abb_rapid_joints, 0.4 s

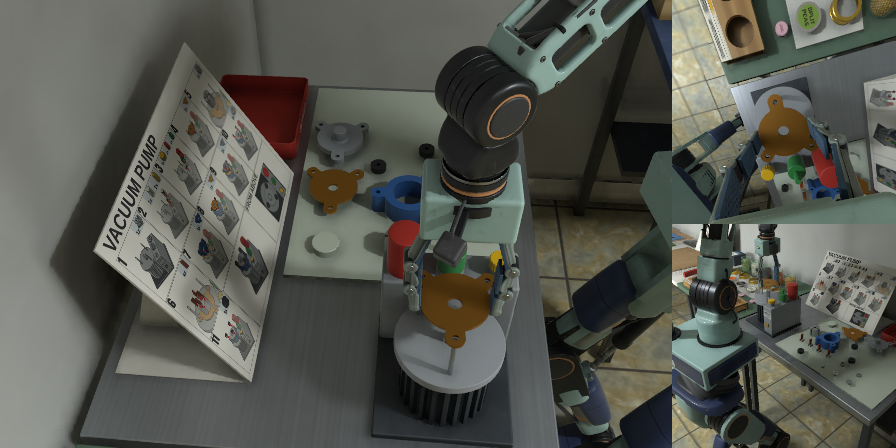R joints -9 16 12 110 -4 55 -57, 437 143 209, -1 0 -100, 98 -18 -1, 78. Torso joints 351. Base. Camera 602 641 873, -4 -68 -73, -100 9 -2
MoveAbsJ [-8.8,15.6,12.1,110.1,-3.8,55.0,-56.7], vmax, fine, tool0;
g_MoveTo 78.1;
Set_torso [351.3];
Set_base [0.0,0.0,0.0];

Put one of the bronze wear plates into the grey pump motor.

MoveAbsJ [-9.0,16.5,12.0,110.8,-4.1,53.4,-56.4], vmax, fine, tool0;
g_MoveTo 68.4;
Set_base [0.1,0.0,0.0];
